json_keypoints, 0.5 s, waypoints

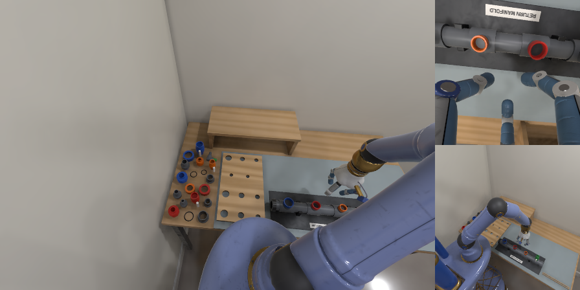R 377 -265 155, 1 0 -100, 41 91 0, 43, tips 0 -29 146, 25 15 147, -26 15 146. Base. Camera 15 158 841, 61 6 -79, 10 -100 0
{"arm": {"points": [376.7, -264.6, 275.1, 364.6, -293.6, 155.1, 389.9, -236.4, 155.1], "thumb": [0.0, -29.0, 146.5], "index": [25.4, 14.8, 146.6], "middle": [-25.5, 14.7, 146.5]}, "base": [0.0, 0.0, 0.000]}

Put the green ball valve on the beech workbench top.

{"arm": {"points": [333.9, -411.1, 282.0, 319.4, -439.2, 162.1, 350.3, -385.1, 161.9], "thumb": [0.0, -29.1, 146.4], "index": [25.5, 14.8, 146.6], "middle": [-25.7, 14.7, 146.4]}, "base": [0.0, 0.1, 0.000]}
